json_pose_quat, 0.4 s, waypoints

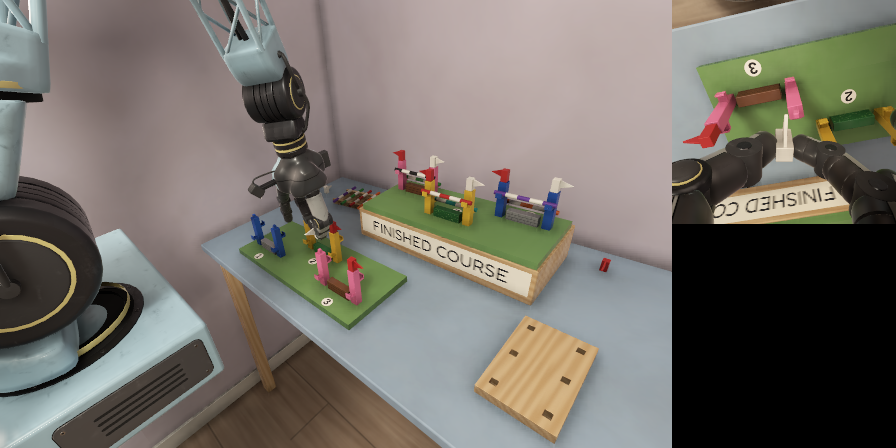R 486 76 185, 14 0 -99, 26 97 4, 8, tips 0 -17 175, 30 95 176, 0 14 177, -30 95 176. Base. Camera 114 -432 544, 56 66 -50, 72 -69 -12
{"arm": {"position": [0.486, 0.076, 0.185], "rotation": [0.070, 0.131, 0.989, 0.011], "gripper": 0.008, "thumb": [0.000, -0.017, 0.175], "index": [0.030, 0.095, 0.176], "middle": [0.000, 0.014, 0.177], "ring": [-0.030, 0.095, 0.176]}, "base": [0.000, 0.000, 0.000]}

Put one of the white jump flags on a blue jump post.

{"arm": {"position": [0.490, 0.169, 0.177], "rotation": [0.072, 0.362, 0.930, 0.000], "gripper": 0.000, "thumb": [0.000, 0.000, 0.168], "middle": [0.000, -0.012, 0.164]}}
